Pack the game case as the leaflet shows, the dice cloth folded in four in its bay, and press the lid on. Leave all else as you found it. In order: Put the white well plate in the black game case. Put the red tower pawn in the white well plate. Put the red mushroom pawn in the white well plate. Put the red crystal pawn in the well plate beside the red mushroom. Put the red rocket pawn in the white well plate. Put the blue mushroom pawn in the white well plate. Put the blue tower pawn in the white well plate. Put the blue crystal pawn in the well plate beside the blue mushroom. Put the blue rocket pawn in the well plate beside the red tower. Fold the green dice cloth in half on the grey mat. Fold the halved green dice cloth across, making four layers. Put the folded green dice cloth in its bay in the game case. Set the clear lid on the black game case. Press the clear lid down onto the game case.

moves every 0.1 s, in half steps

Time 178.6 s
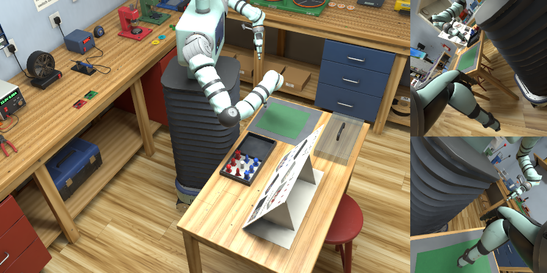C543 R555798632500600500480500598061t512490603i513589604m505537562e512759558 L561798735500600500488500599060t513510603i513412604m505463562e508739805

R510504485500514500500t500506501i499493501 L511502474500496500500t500493501i500502501
R522510471500530500500t501512501i500488501 L524506445500492500500t500488501i500508501
R529514461500546500500t500515501i500484501 L536510420500488500500t500485501i500512501e566566468
R534518455500558500500t500513500i500487500 L545514399500486500500t500487500i500512500e575590449
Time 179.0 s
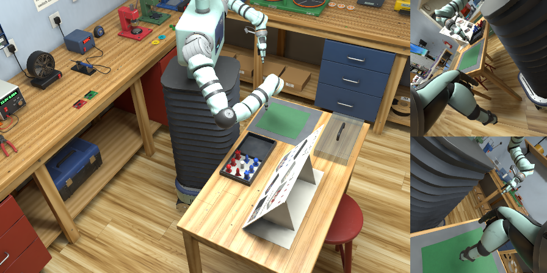C543 R559801627500600500501500600044t513500605i513577605m505537562e507759557 L566801724500600500482500598045t513500604i513420606m505463562e517747801

R534518455501562498500t500512500i500487500 L550516389498482499500t500488500i500511500e578596430
R531518457501564498500t500513500i500487500 L551514387499478497500t500486500i500512500e574592416
R527516460499566497500t500513500i500489500 L548514388499478497500t500487500i500512500e566584406
R526514462499566497500t500504500i500497500 L548514388498476499500t500496500i500511500e559574398
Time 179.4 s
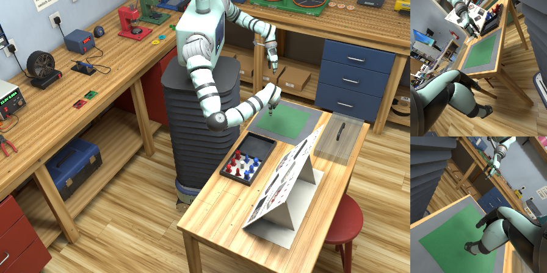C543 R566805618499600500542500591024t513513605i513563605m505537562e498762555 L577804703500600500470500595026t513486605i513433605m505463562e534767784

R527514464501564498500t500498500i500499500 L550516389498476499500t500498500i500505500e551564391
R527514464501564498500t500501500i500498500 L550516389499476497500t500498500i500504500e545554386
R527514464498564499500i500498500 L550516389499474497500t500499500i500501500e538544382
R526514466498564499500t501507499i501494499m500500498 L549516390499474497500t500497499i500506499m500500499e531532381
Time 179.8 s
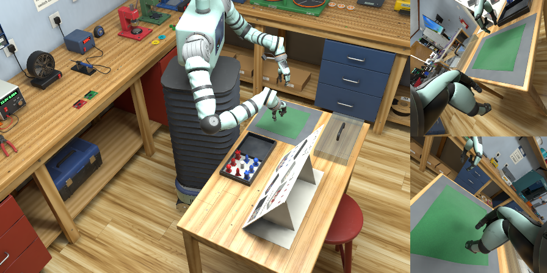C543 R574809609500600501584500555019t513517605i513559605m505537562e493767558 L590809675499600500451500587017t513482605i513440605m505463562e546779759

R529514465499566497500t500503500i500499500m500500501 L549516390499476497500t500498500i500501500m501500500e529520382
R530514464499566497500t500504499i500497499m500499500 L549516390499476497500t500497499i500504499m500500499
R530516464498566499500t499500500i499502500m500500501 L549516390499478497500t500500501i500498500m500500501
R531516462498564499500 L546516391499480497500e536478390
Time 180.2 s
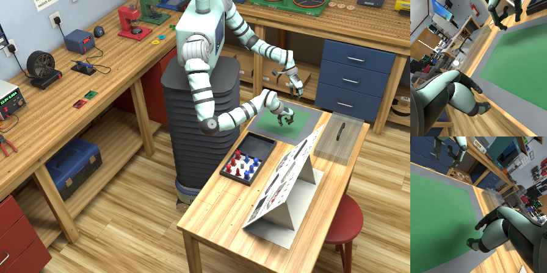C543 R581813601500600501600500508013t513521604i513557605m505536562e492775566 L602814651499600500437499577013t513479604i513444605m505463562e553780733

R532516460498560499500i500502501 L543516398498482499500t500501500e551456409
R530514464498552499500 L541512411499486497500e546448418
R525510472496540498500 L533506436497490496500e526460432
R519506480496528498500 L520504456496492498500
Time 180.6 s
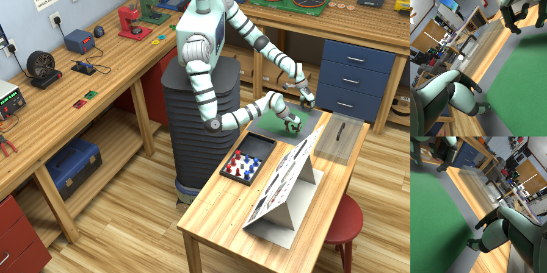C543 R588817592500600501595500469015t512520604i513559605m505537562e495781575 L612817631500600500429500570015t513480604i513441605m505463563e563771714

R509502491498514499500 L508500479
L500498496
R499496502
hold
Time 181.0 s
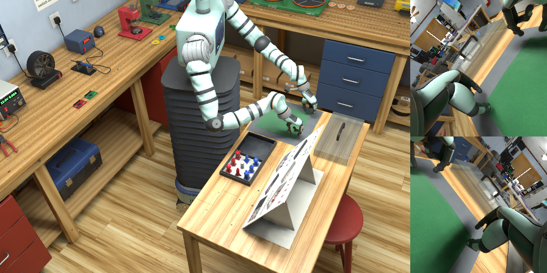C543 R589818591501600500593499463015t512520604i513559606m505537562e497782576 L613818628500600499427501569015t513480604i513441605m505463563e563769711

hold
hold
R498496504 L500496504
R499496506 L502496505
hold
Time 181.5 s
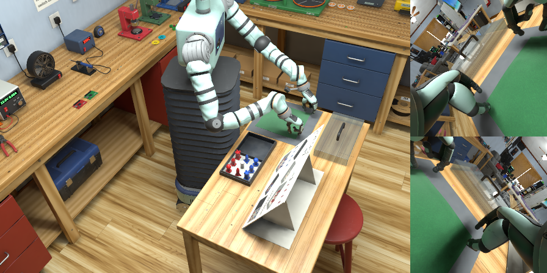C543 R589818591501600500593499463015t512520604i513559606m505537562e497782576 L613818628500600499427501569015t513480604i513441605m505463563e563769711

hold
hold
R501508507500498500500 L497508505500498500500
R503520513 L497520510
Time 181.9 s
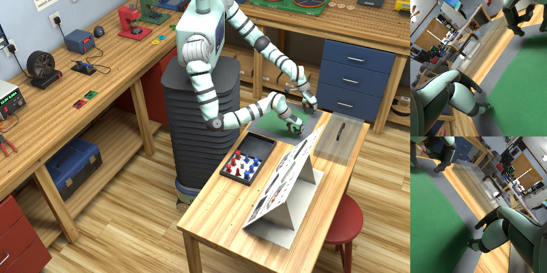C543 R590820592500600500593500464015t512520604i513559606m505537562e497782577 L613820629500600499427501568015t513480604i513441605m505463563e563770711

R502520510500498500500 L498522508500498500500
R499518506 L497518505
R498510504 L496510503
hold
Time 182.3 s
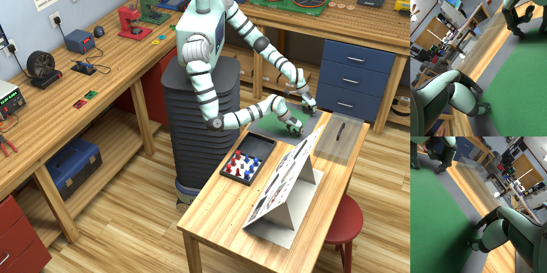C543 R590823593500600500594500465015t512520604i513559606m505537562e497782578 L613823630500600499426501568015t512480604i513441605m505463563e562771711

hold
Rt501499501 Lt501500501
Rt501502501i500497500 Lt501499501i500502500
R498498504t501504500i500494500 L498500504t501496500i500504500
R495500504t501505500 L495502506t501495500
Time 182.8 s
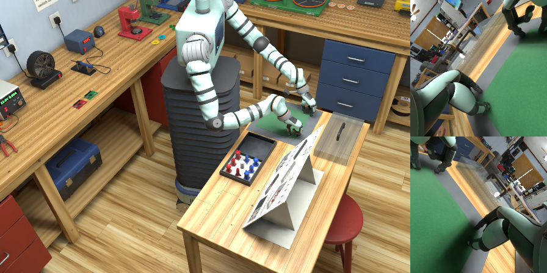C543 R590823593500600500594500465011t512522605i513556606m505537562e497782578 L613823630500600499426501568012t512478604i513444605m505463563e562770711

R494500504t501506500i500494500 L495502506i500504500
R494500504i500494500 L495500506t500496500i500504500
R494500504t500505500i500494500 L495502506t500497500i500504500
R494500504t501506500i501493500 L495502504t500497500i500504500
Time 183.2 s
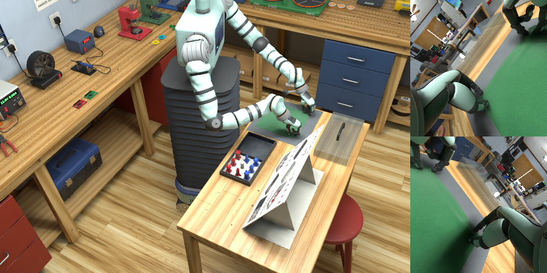C543 R588823594500600500594500465004t512527605i513551606m505537562e496783578 L612823631500600499426501568005t512473604i513448605m505463563e561771712

R494500504t501506500i501492499 L495500506t500497500i500504500
R494500504t500506499i501490498 L495500506t500497500i500505500
R493500505t500506500i501489498 L495500506t500497500i500505500
R491498504t500506499 L494498508t500497501i501507500
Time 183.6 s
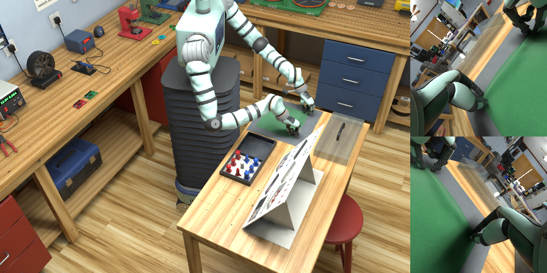C543 R587823594501600500594499465000t512533605i514545606m505537562e495783578 L611823631501600499426501568001t512470604i513449606m505463563e561772713

R494496504t500506500i500498499 Lt500497500i501508499
R496496503i500496499 Lt500496500i501510498
Rt501510496i502489496m500500499 L498498504t500495500i501509498
Rt502517493i503482493m500500497 Li501507498
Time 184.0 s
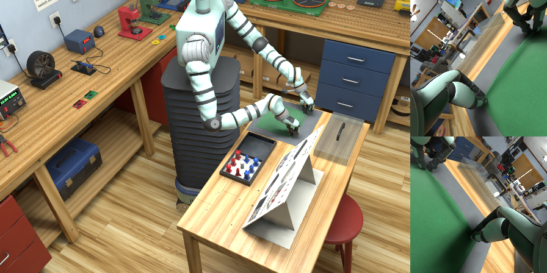C543 R587823594500600500594500465000t512533605i514545606m505537562e494783578 L611823632500600499426501568000t513468605i514455606m505463563e560773714

Rt502521491i504477490 Lt500494500
Rt502521491m500500497 Lt501492497i502509497m500500499
Rm500500497 Lt501484494i503516494m500500497
R496488503i503481491 L495490504t502480491i504520491
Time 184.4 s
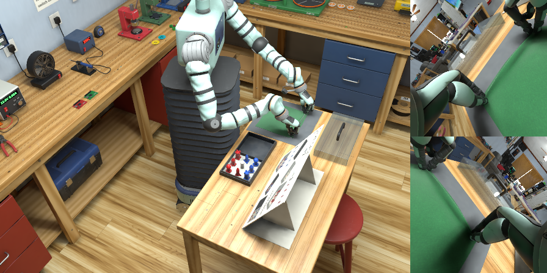C543 R587822594500600500594500465000t513532605i515543605m505537558e495783578 L611822632500600499426501568000t513468606i514457605m505463561e561773714

R489468508t502520492i503482492m500500497 L489472508t501480492m500500497
R483458512 L483460512t501481492i503518492m500500497
R479462514t502519493i503482492m500500498 L478460516t501481493e503502521
R482472513m500500498 L480470512t501482493i503517493m500500497e508498520
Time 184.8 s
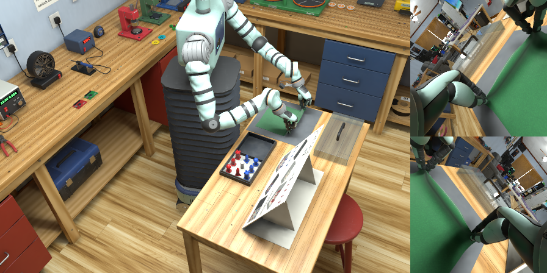C543 R583815596501600500594499465000t512533605i514544606m505537555e493784578 L607815634501600499426501568000t513468606i515458605m505463558e560774718

R489486508t502518493m500500498 L490486506e507496508
Rm500501498 L498496504m500500497
Lt501481493
Ri502483492 Lm500500498
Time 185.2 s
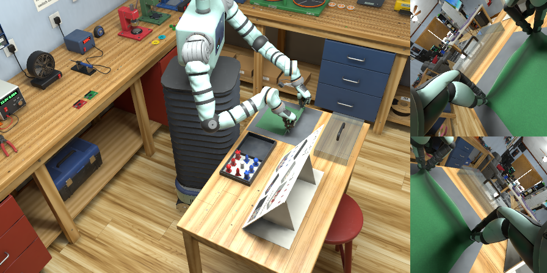C543 R583814597500600500594500465000t513533605i515544606m505538553e492784579 L607814634500600499426501568000t513468606i514458605m505463555e561773719

Lm500499498
hold
R495494504499500497500 L496496503
R482486513496500491500 L480488512495500493500
R462478526493500483500 L462478526487500486500
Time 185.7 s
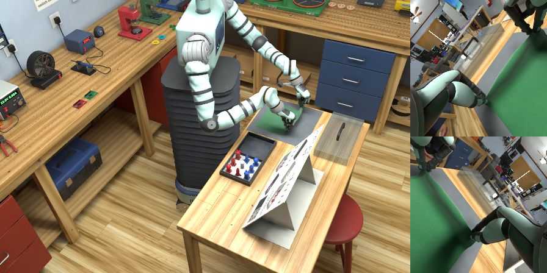C543 R581813598504600499594496465000t513533605i515544606m505538553e490784579 L605813635503600498426503568000t513468606i514458605m505462553e560775721

R446482535490500479500 L448480536484500483500
R440492539490500479500 L441490542484500483500
R440506539492500480500i502483493 L439506541485500486500
R442518538493500483500e431500512 L442520540487500486500
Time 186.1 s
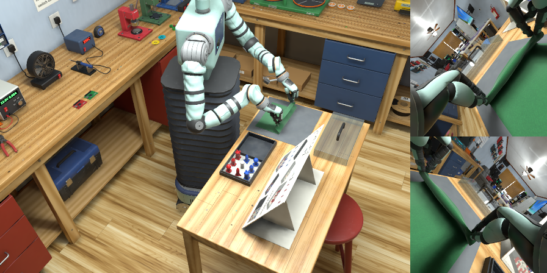C543 R569812605519598493592479466000t513533605i515544606m505538553e474786582 L593812643515598486428520566000t513468606i514458605m505462553e549783735

R446528535495500488500e441498510 L446528535491500491500
R450532533e451498513 L448532532
R457530527 L457530527
R469524522 L469524520
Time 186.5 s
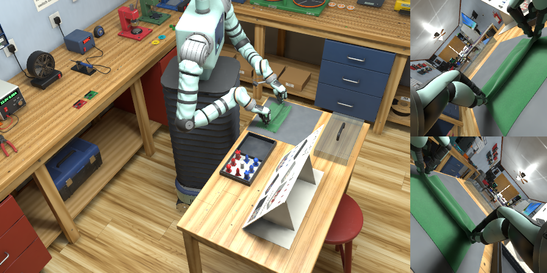C543 R559818611524596490590474466000t512533605i514544606m505538553e463786584 L583818649519597482429526565000t513468606i514458605m505462553e538787744

R483512512 L483512512
R494502504
hold
hold
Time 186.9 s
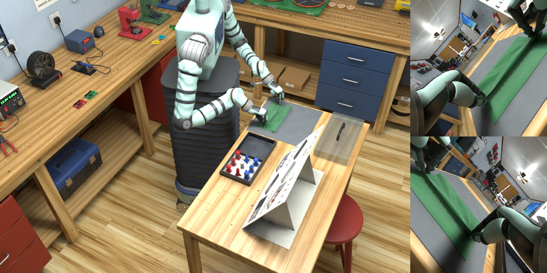C543 R556820613524597491590474466000t512533605i514544606m505538553e461786585 L580820651519597482429526565000t513468606i514458605m505462553e536788746

hold
L499498502
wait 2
R503496499504500506500t502517494 L500496500504500505500e512496495
R503496499506500514500t502511496i502489496m500500501 L501496498511500510500t501488496i502510496m500500502e520494488
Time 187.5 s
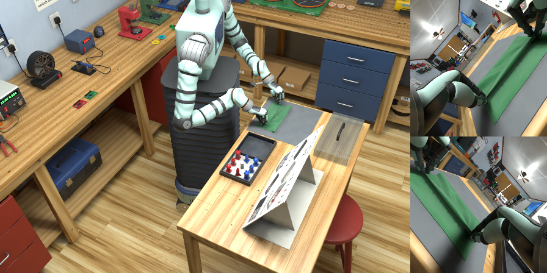C543 R556820613522597492591476466000t512533605i514544606m505538553e462786585 L580820651518597484428524566000t513468606i514458605m505462553e537788745

R503496499505500516500t501498498i500503499m500499506 L504496497512500513500t500500498i500496499m500501506
R503496499506500514500t501489499i499515500 L504496497512500513500t499510499i498483501
R504496497506500514500t501487499i499515499m500500505 L504496497512500513500t499513499i497484499m500500505
R506496496505500516500i499514500m500500502 L506496496512500513500t499512500i498487500m500500505
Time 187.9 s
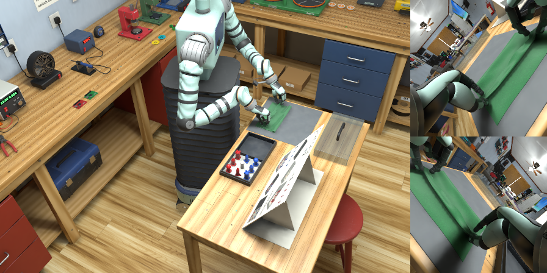C543 R557820613511599496593489465007t513525604i513554605m505537559e465787587 L581820650508599493427511567007t513474604i514446606m505463559e541787741

R506500496505500516500t500494500i500505500m500500502 L506498496512500511500t500506500i499495500m500501503
R505500498506500514500t500498500i500501500m500500502 L505500496511500510500i500499500m500500502
R503502499504500509500 L501504498505500507500
R496506503m500500502 L496506503
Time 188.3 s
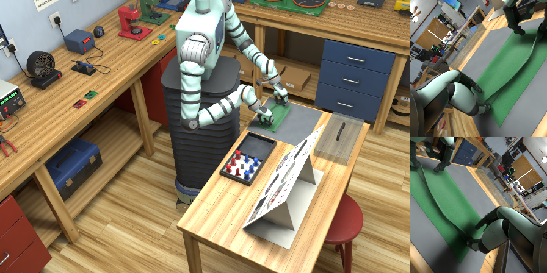C543 R558821612500600500594500465016t513519604i513559605m505537561e469789588 L582821650500600500426500568015t513480604i513441605m505463562e544786737

R486504511 L487502509
R477498515 L477498515
R473496518e483498503 L473498518
R473498518 L473498518
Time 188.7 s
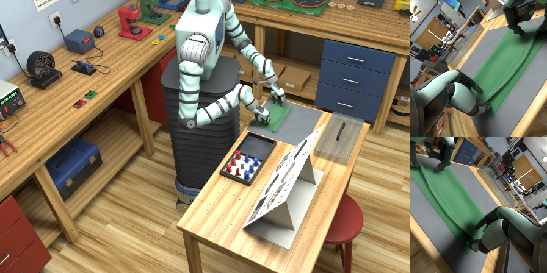C543 R554822615500600500594500465016t513519604i513559605m505537562e466788589 L578822652500600499426500568016t513480604i513441605m505463562e541787739

R474500516 L476498517
R476496517 L476496517
R476496517 L473498518502500501500
R476498517 L474498516
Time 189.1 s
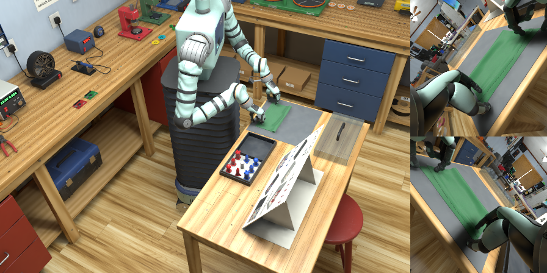C543 R549822618500600500594500465016t513519604i513559605m505537562e461788591 L573822655500600499426500568016t513480604i513441605m505463562e536788743

R473498518 L474498516
R476492517 L477498515
R483470512 L486498511
R494450504500496500500e502502505 L495492504e502498505
